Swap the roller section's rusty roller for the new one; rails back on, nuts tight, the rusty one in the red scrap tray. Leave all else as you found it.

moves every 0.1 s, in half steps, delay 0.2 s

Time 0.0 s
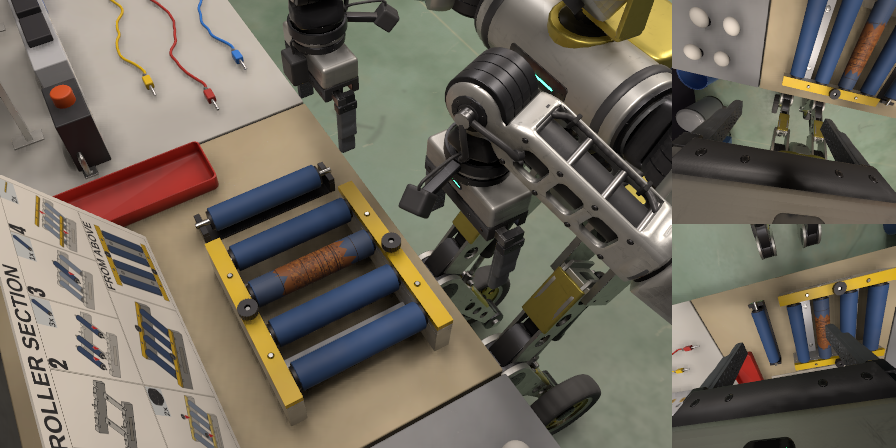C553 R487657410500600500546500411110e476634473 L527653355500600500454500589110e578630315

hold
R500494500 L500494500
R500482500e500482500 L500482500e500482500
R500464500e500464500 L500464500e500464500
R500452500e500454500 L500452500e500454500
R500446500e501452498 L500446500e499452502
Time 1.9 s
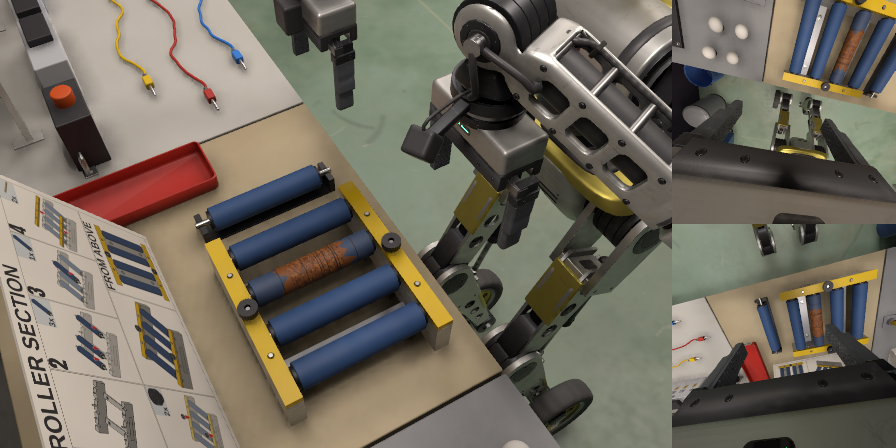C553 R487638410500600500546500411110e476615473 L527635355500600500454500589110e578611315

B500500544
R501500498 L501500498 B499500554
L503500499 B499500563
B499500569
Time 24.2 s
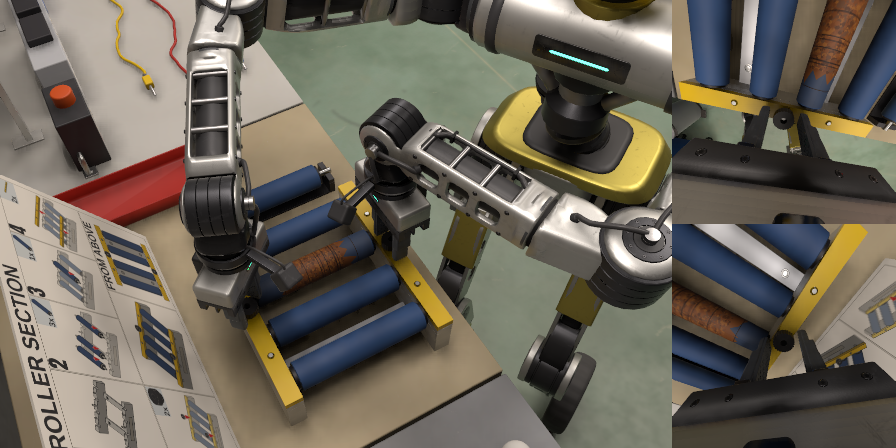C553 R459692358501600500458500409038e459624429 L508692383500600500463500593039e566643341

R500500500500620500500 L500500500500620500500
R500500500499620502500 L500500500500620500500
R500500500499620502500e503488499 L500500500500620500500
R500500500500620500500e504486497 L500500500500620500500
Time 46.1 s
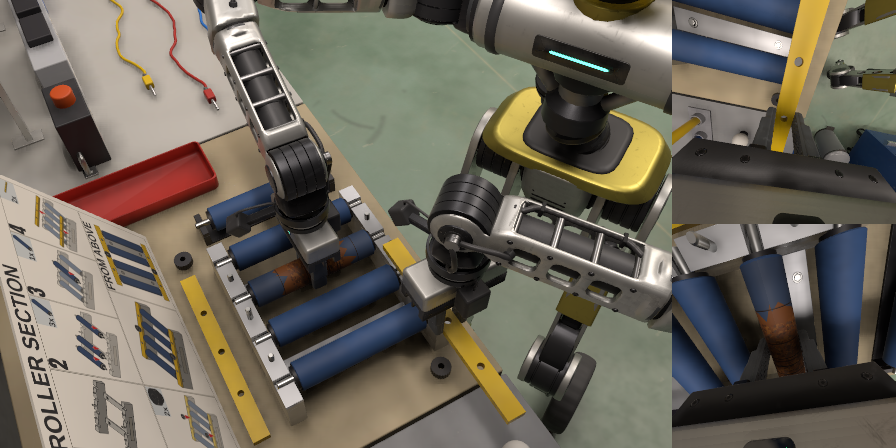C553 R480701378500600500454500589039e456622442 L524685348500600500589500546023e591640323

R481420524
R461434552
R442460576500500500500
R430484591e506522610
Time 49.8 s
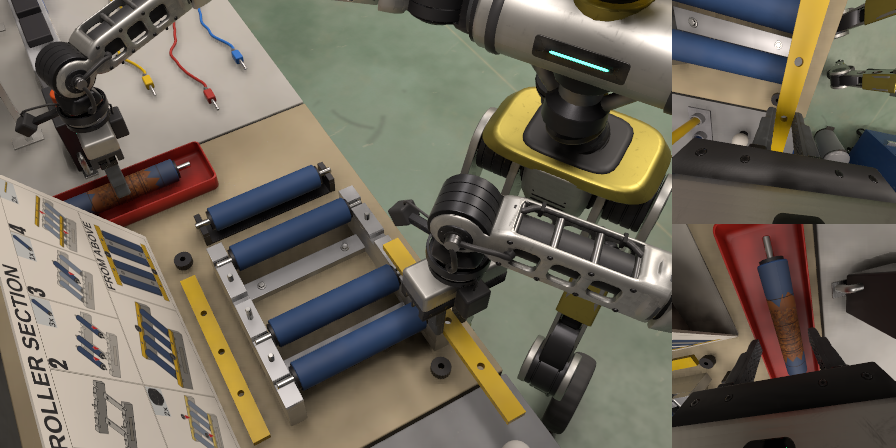C553 R401694423500600500453500588065e456629469 L524685348500600500589500546023e591640323

R608484507
R614496492
R611502470
R605502456
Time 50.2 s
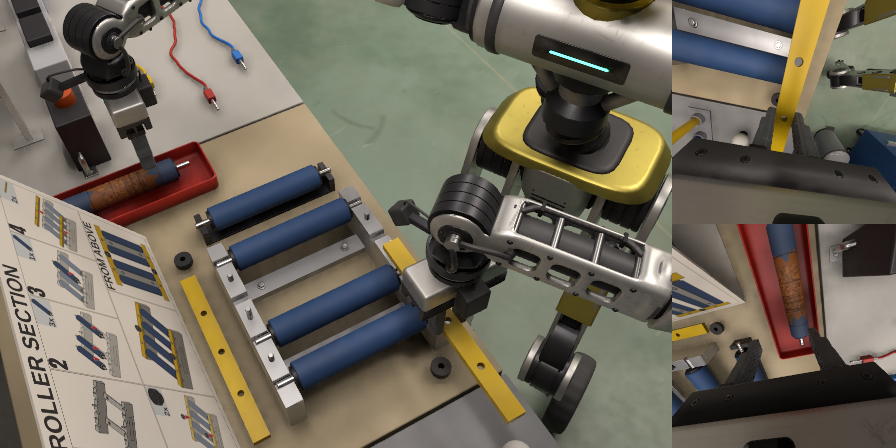C553 R414684425499600499454500589065e460631483 L524685348500600500589500546023e591640323

R595504453
R581502458
R565502468
R547502477e496488489
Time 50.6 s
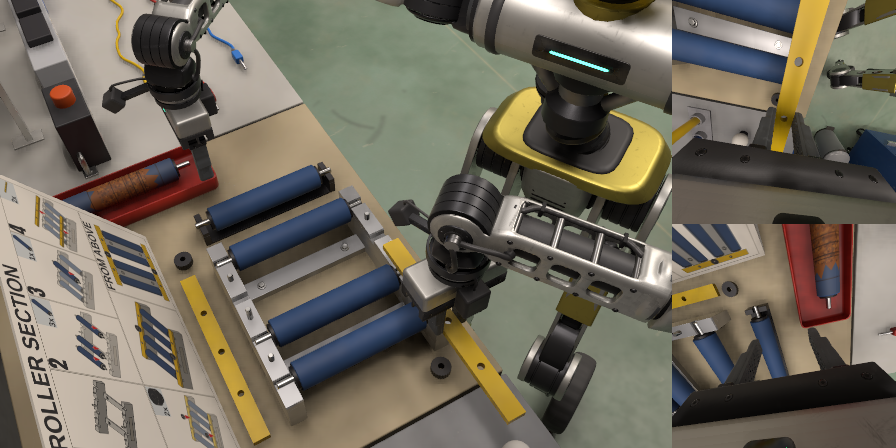C553 R439684417499600500454500589065e462633486 L524685347500600500589500546023e591640323

R526502488
hold
R502502501
hold
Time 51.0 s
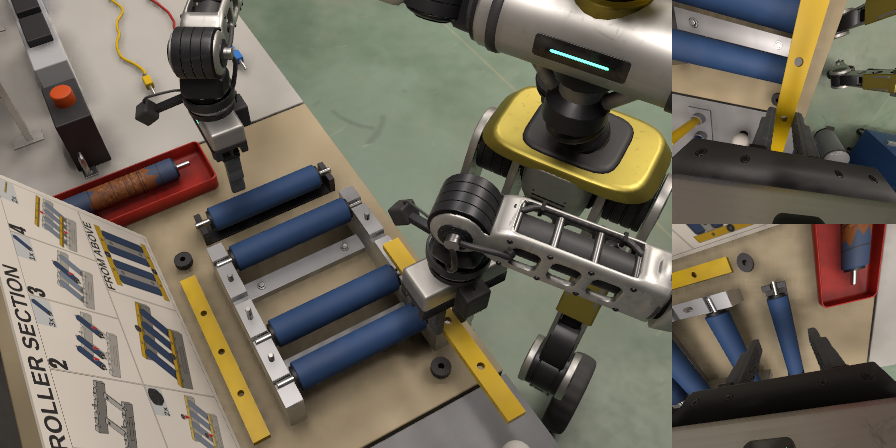C553 R449684412499600500454500589065e461631484 L524685348500600500589500546023e591639323

R502504501
R507520504
R513542506
R513560506
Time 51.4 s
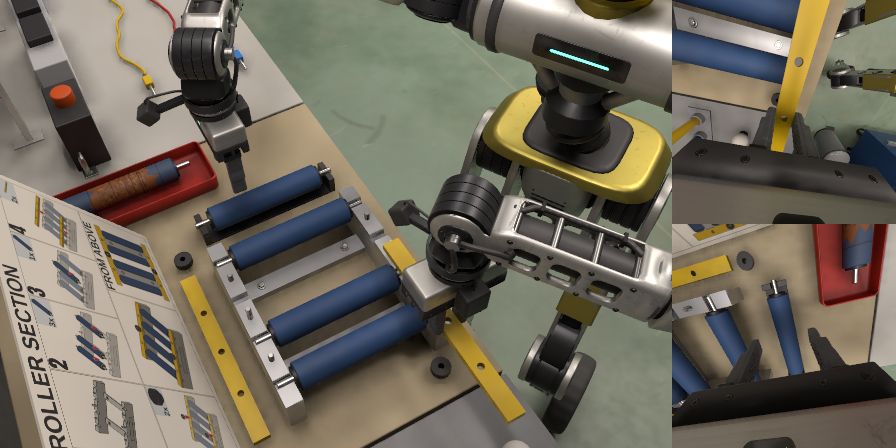C553 R450684412500600500454500589065e461631484 L524685348500600500589500546023e591639323

R511570505
R507568504
R504558502
R500544500
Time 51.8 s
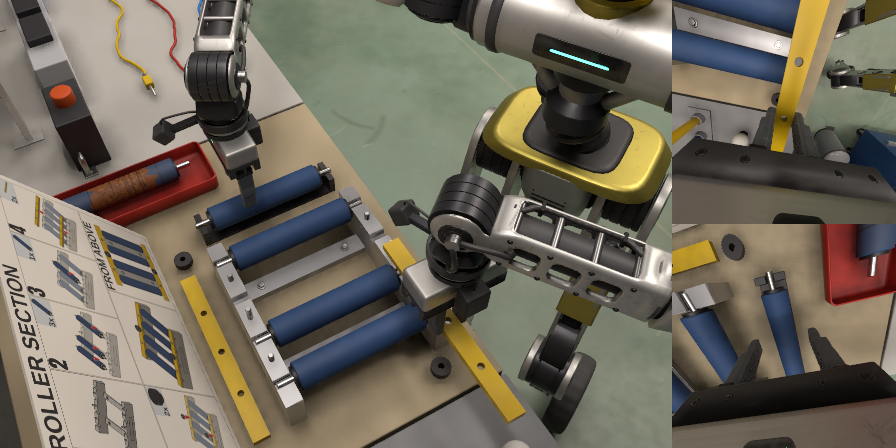C553 R452694413500600500454500589065e461633485 L524685348500600500589500546023e591639323

R500532500
R500516500
hold
hold
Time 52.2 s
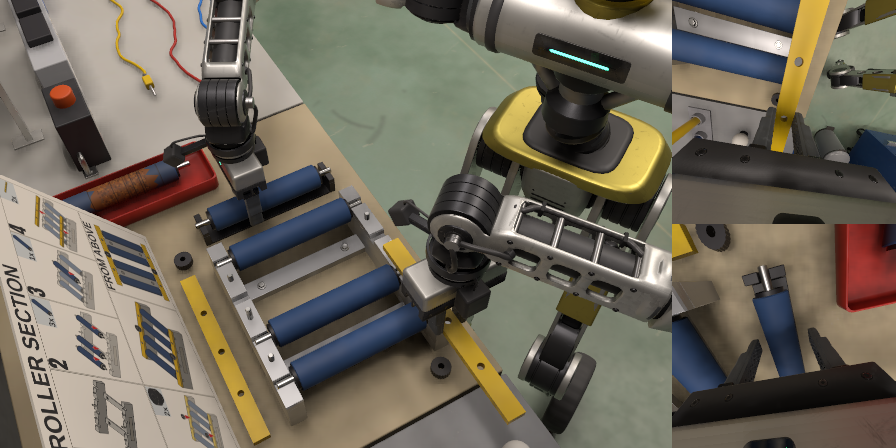C553 R453706414500600500454500589065e460634483 L524685347500600500589500546023e591639323

R500500500500500500464
hold
hold
hold
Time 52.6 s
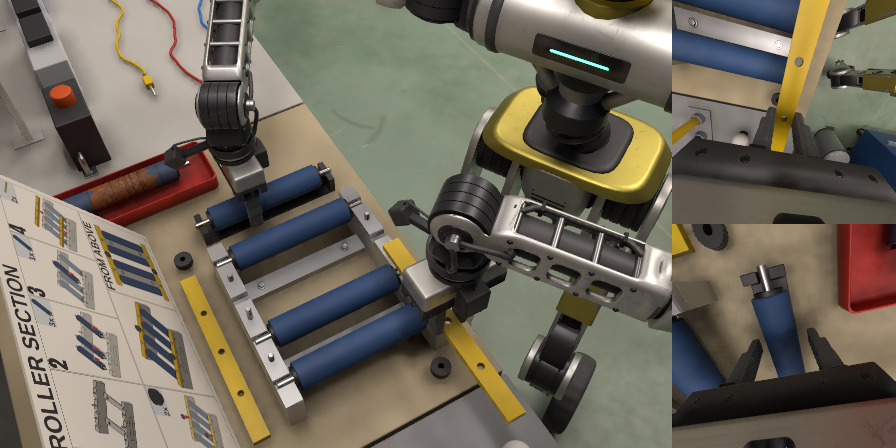C553 R453707414500600500454500589047e460634483 L524685347500600500589500546023e591639323

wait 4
R499462502
R500426500
R504402493
R512404481
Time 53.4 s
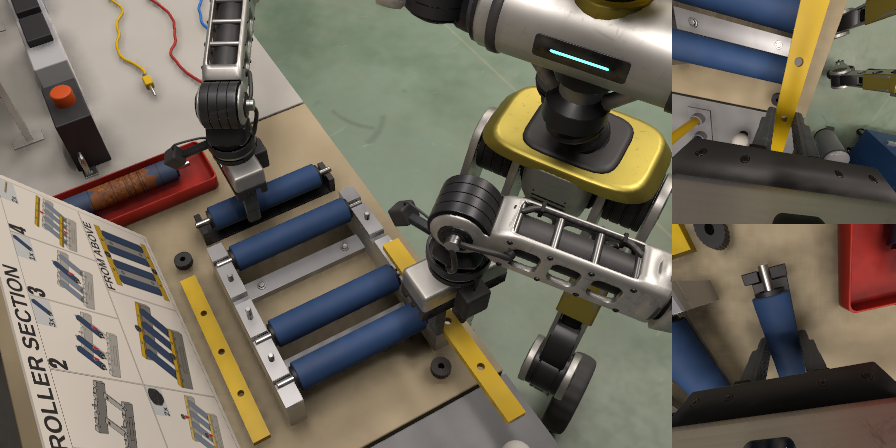C553 R453705414500600500454500589039e461634484 L523685347500600500589500546023e591639323

R526428448
R541458418e473458420
R550480400
R551490398
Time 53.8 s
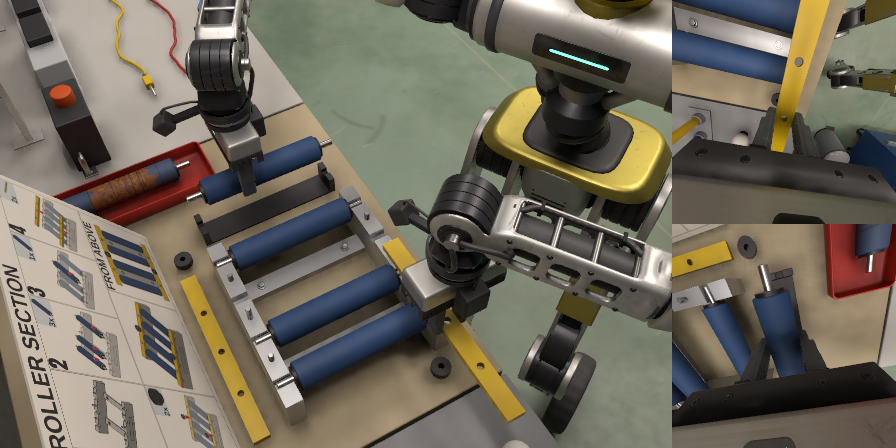C553 R455686409500600500454500589039e459631481 L524685348500600500589500546023e591639323

R553498399
R550502404
R541516422
R528528444
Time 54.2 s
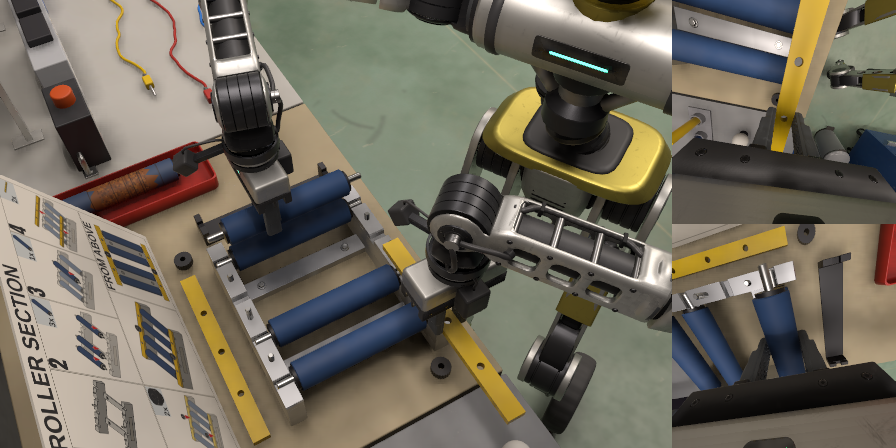C553 R466684387500600500454500589039e455622458 L524685348500600500589500546023e591640323

R514534471
R504530491
R500522500
R499512502
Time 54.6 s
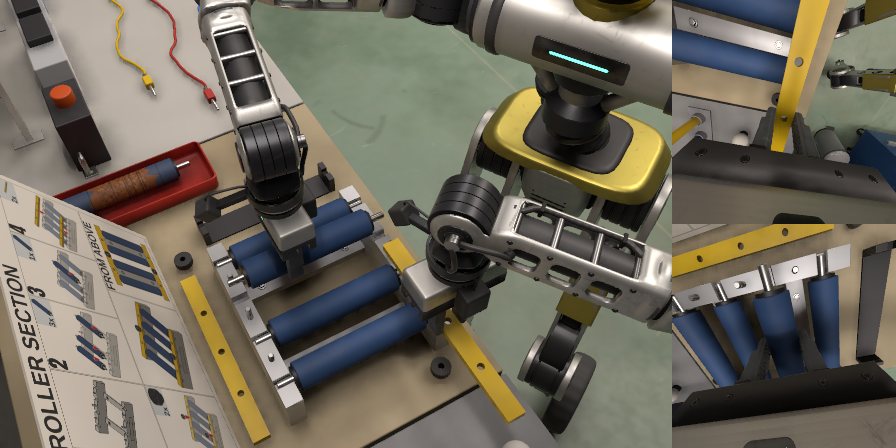C553 R472689375500600500454500589039e456622444 L524685347500600500589500546023e591640323

hold
R502500501
hold
hold
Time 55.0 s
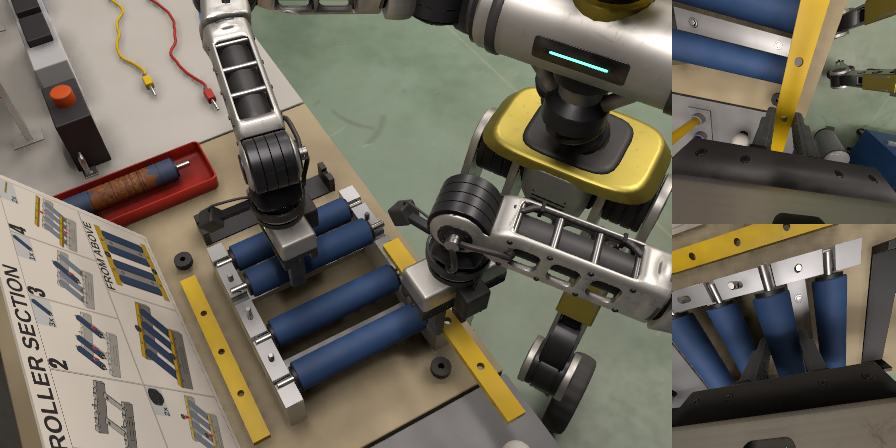C553 R473694375500600500454500589039e455624443 L524685347500600500589500546023e591640323

hold
R500502500
R502506501
R502508501
R502508501
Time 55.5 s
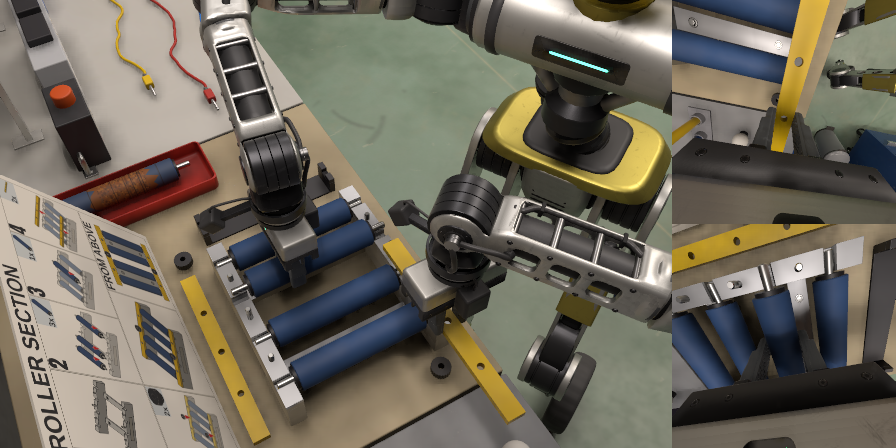C553 R473694375500600500454500589039e455624443 L524685347500600500589500546023e591640323

R500508500501500498500
R500508500
R502508501e501496494
R502508501
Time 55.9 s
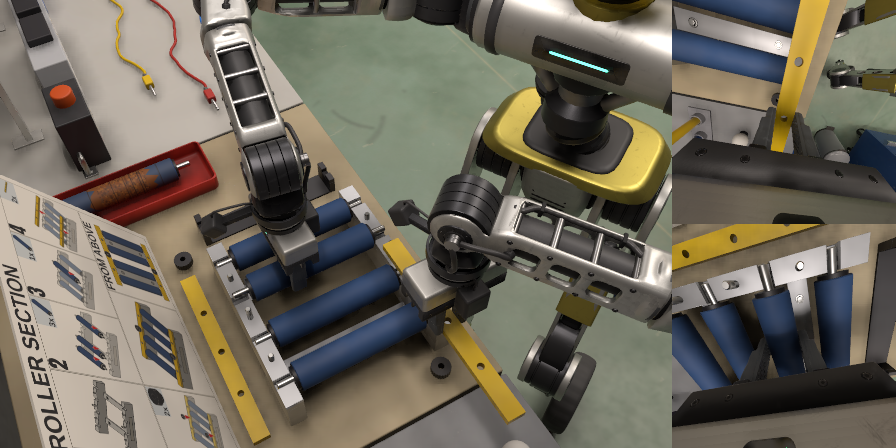C553 R473697375500600500454500589039e455625443 L524685347500600500589500546023e591640323

R500508500
R500510500
R500508500
R500508500
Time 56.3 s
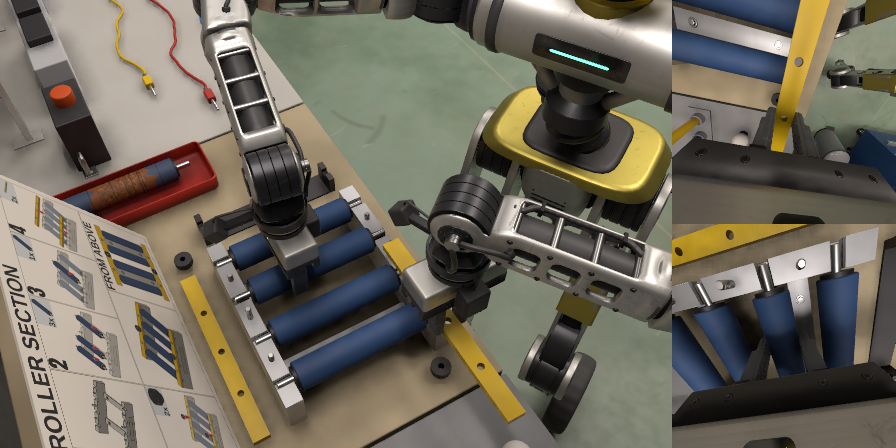C553 R473699375500600500454500589039e455625442 L524685347500600500589500546023e591639323

R500506500
R500504500
hold
R500498500
hold
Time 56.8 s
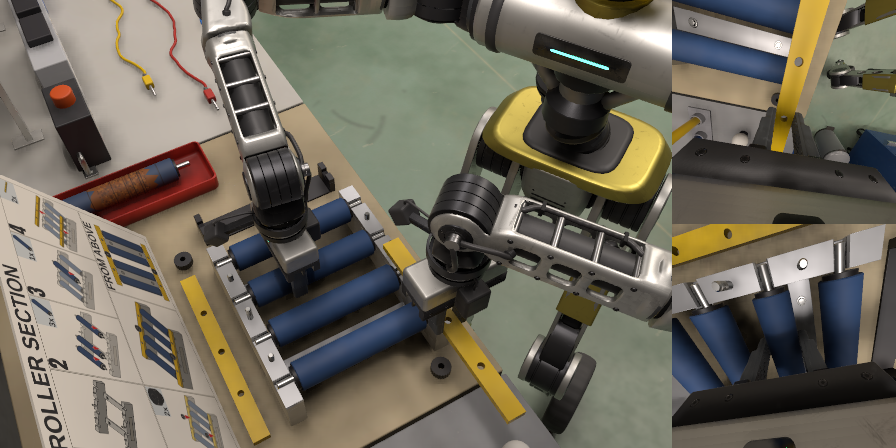C553 R473701375500600500454500589039e455626442 L524685348500600500589500546023e591639323

hold
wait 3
R502500501500500500514
R502500501500500500512
hold
